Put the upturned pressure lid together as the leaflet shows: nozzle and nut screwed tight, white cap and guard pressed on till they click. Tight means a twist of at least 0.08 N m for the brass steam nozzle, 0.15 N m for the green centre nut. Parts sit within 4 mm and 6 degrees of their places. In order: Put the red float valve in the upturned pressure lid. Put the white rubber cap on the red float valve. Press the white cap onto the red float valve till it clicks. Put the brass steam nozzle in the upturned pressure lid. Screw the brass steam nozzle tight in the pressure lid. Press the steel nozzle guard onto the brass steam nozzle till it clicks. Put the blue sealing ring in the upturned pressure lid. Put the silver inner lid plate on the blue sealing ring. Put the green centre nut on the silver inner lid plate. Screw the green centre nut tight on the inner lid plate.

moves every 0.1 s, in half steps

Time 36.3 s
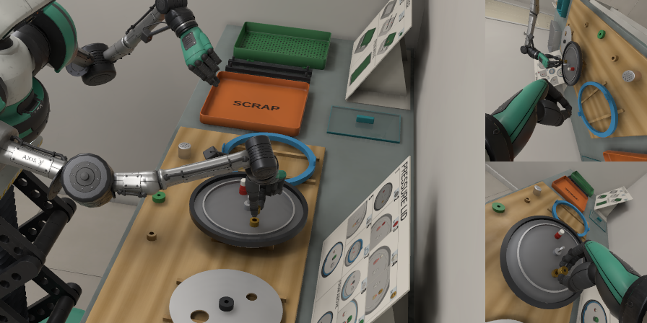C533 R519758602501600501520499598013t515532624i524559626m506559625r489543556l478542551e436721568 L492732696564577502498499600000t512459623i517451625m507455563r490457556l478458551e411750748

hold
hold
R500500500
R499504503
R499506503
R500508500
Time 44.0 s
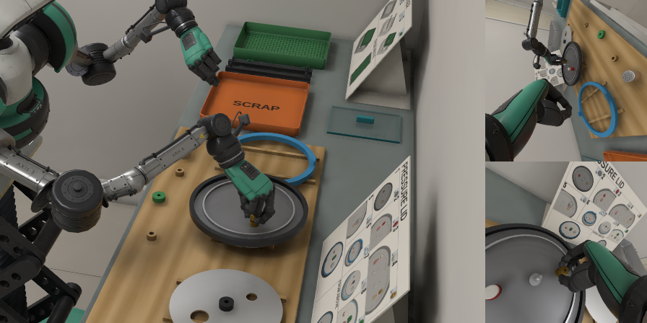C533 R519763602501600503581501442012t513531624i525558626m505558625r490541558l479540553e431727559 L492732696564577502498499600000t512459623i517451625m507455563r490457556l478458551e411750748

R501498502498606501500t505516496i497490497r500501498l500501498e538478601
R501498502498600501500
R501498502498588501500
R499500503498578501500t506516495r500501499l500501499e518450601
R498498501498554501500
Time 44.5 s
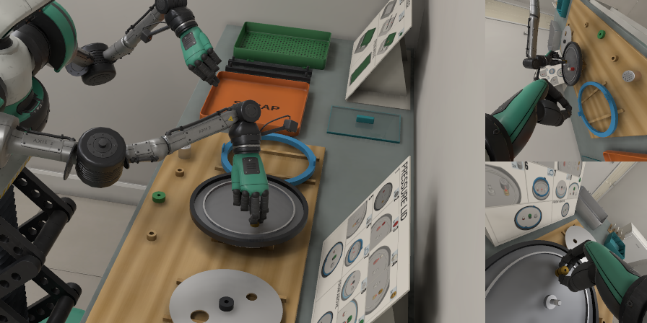C533 R519764602501600501513501401012t513531625i525558626m505558625r490542557l478541552e439719586 L492732696564577502498499600000t512459623i517451625m507455563r490457556l478458551e411750748

hold
R500498500501506502500r500501499
hold
hold
R500498500501498502500t505515496m500496498
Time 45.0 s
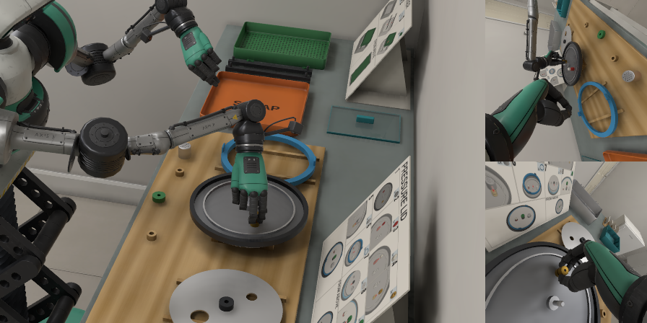C533 R518764602501600501507501400012t514531625i525558626m505558625r490543556l478541551e439716591 L492732696564577502498499600000t512459623i517451625m507455563r490457556l478458551e411750748

R500498500501494502500t502507498i499496498m500498499e503496489
R498498501500492500500t500499500i500501500m500501500e504494480
R498500501500490500500i500501500
Rt500498500i500501500m500502500
Rt500498500i500502500m500502500
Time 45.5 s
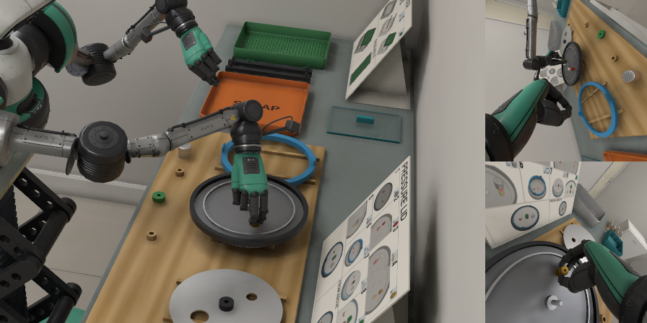C533 R518764602501600501514501401017t513529625i525561626m505560625r490543556l478541551e439716587 L492732696564577502498499600000t512459623i517451625m507455563r490457556l478458551e411750748

Rt500496500i500504500m500504500
Rt501497500i499507499m500504500r500499504l500500503
Rt501500500i499505499m501504500l500499503
R499498498500494500500i499502499r500500505l501498506
R501498497500462500500t501502500r500500504e501494443
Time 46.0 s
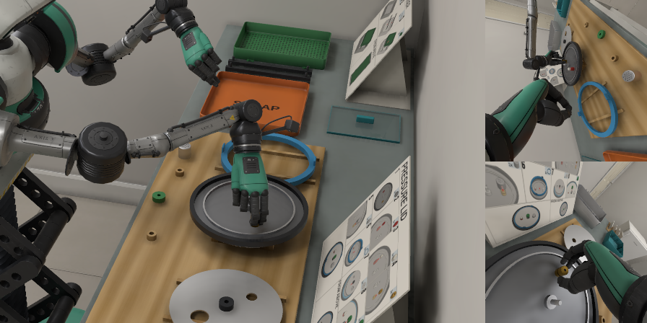C533 R519763603501600501519501402024t514527625i524567625m506566625r490542561l478539556e439716586 L492732696564577502498500600000t512459623i517451625m507455563r490457556l478458551e411750748

R499500498499430503500i500499500r500500503l500500503
R495500497499410503500l500500502
R496500499501400502500r500500502
R497498499501396502500
R498498501503394501500
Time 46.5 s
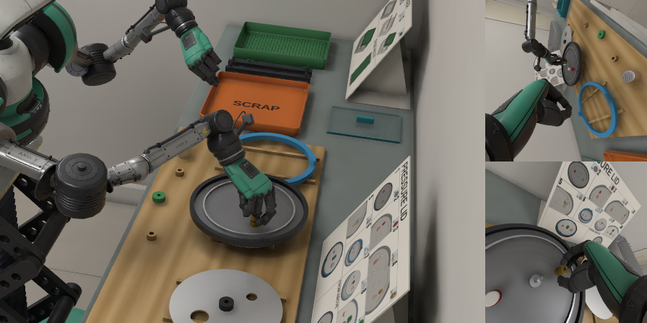C533 R518763602500600501588500452023t515528625i524566625m506566625r490542564l478539559e434718559 L492732696564577502498500600000t512459623i517451625m507455563r490457556l478458551e411750748

R500498500503392501500r500499501
R499498498502392499500
R501498497502398499500
R502498499502404499500r500499501
R502498499502406499500
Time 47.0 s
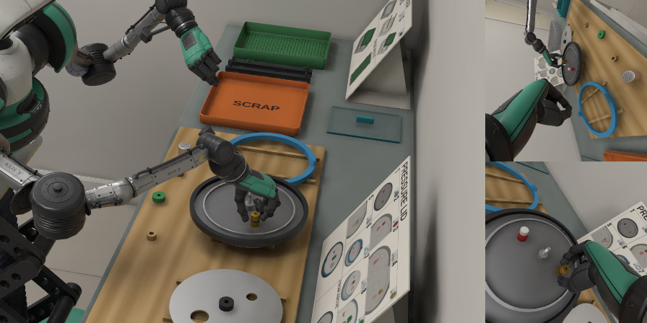C533 R518762602501600501590499544023t515528625i524566625m506566625r490540566l478539559e426720546 L492732696564577502498499600000t512459623i517451625m507455563r490457556l478458551e411750748

R504498499502406499500
R504498499503408501500
R503498501501410502500
R503498501500412500500
R501498502500434500500
